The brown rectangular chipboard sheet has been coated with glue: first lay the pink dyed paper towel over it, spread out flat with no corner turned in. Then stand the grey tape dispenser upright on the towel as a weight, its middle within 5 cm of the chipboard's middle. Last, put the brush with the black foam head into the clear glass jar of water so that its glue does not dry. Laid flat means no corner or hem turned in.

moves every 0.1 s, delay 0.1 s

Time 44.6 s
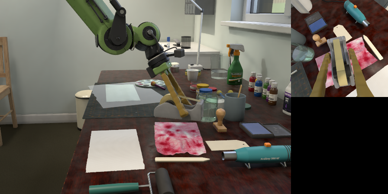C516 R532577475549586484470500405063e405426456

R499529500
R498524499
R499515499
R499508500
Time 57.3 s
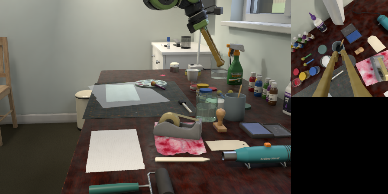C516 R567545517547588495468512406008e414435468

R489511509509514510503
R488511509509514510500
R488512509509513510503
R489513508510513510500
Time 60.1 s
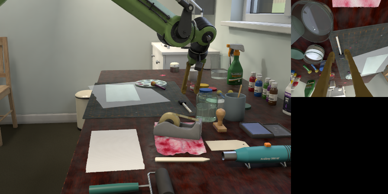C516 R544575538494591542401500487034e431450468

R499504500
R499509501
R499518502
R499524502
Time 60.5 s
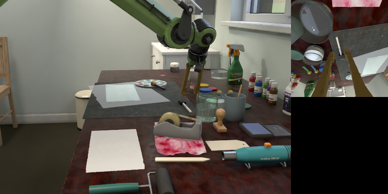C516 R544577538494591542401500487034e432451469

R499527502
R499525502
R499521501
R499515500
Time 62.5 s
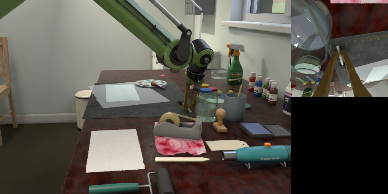C516 R544593540494590542401500487007e437459471

R499495500
R500489499
R500479499499499499500
R500472499498497498500
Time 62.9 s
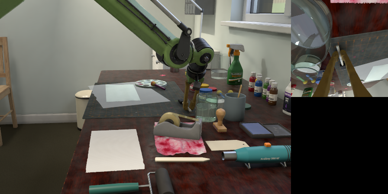C516 R544592540494590542401500487007e437458471

R499466499498496497500
R500464499497496497500
R500472499498497497500
R500483500499498498500
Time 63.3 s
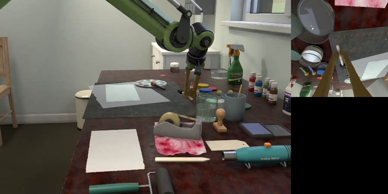C516 R544578539495592539402503482007e431451470

R499491499
hold
hold
hold
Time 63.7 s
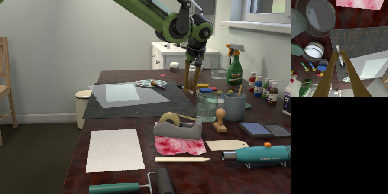C516 R544574539496593537402504480007e429449470

R501496498499498499500
R503492496497496498500
R505486494495493495500
R507481492494491493500
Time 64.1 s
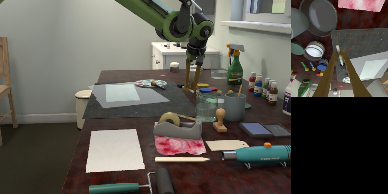C516 R545573539496593536403505477007e429449470

R509476489493489491500
R511473488492487490500
R511473488491487490500
R511474487490487490500
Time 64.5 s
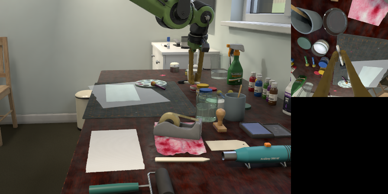C516 R549563535503597525409513460007e425445470

R511476487491487490500
R512477487491486490500
R512479488491486490500
R511480488491487489500
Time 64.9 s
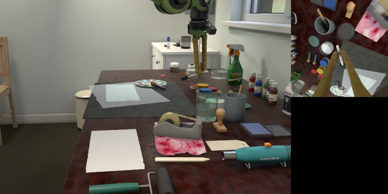C516 R554553529512598513422518441007e421441469

R511482488491487489500
R511484488491487490500
R511486488491487490500
R511487488491486490500
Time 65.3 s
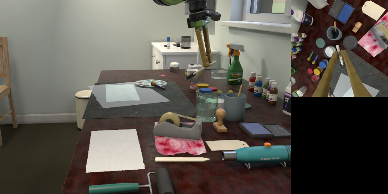C516 R559546524525597504438519424007e417438469

R511488488490486489500
R512490487490487489500
R512492488491487490500
R512494488491487490500
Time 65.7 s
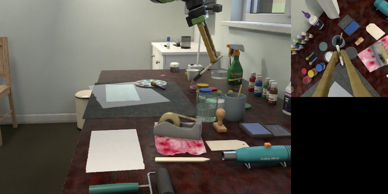C516 R564541520540592497458515410007e413435468

R511494488491486490500
R511495488491486490500
R510496489492488491500
R509497491493490492500
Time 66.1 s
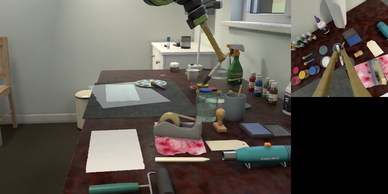C516 R569539515553585495479507402007e411433466

R506497493495493494500
R503498496497495496500
R501498498
hold
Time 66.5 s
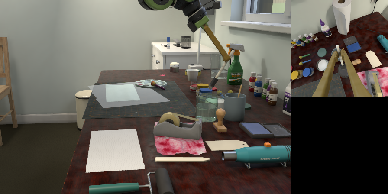C516 R572539512561579495491500400007e410432465

hold
hold
R498504499
R496511499
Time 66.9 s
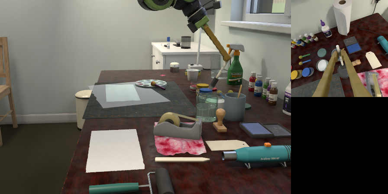C516 R572538512562579495492500400007e410432465

R493519500
R492526500
R491530500
R491530500
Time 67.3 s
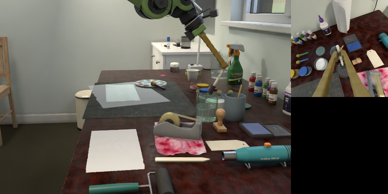C516 R570547512562578495492500400007e412433466

R490528500
R491526500
R494521500
R496515499
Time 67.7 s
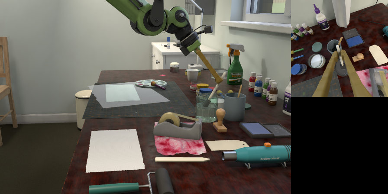C516 R566560512562578495492500400007e415436468

R496510499
R497508499500500500527
hold
hold
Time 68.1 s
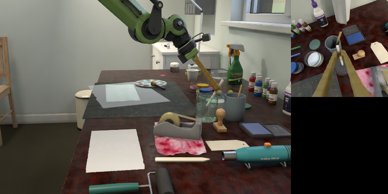C516 R565565512562578495492500400007e417438469

hold
hold
hold
hold
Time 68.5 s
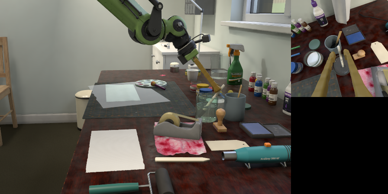C516 R565566512562579495492500400033e417438469

hold
hold
hold
R496494500
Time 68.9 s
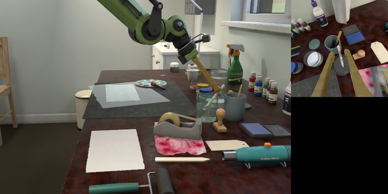C516 R565566512562579495492500400034e417438469

R492488500500500500505
R486477500
R481468501500500500513
R476461502
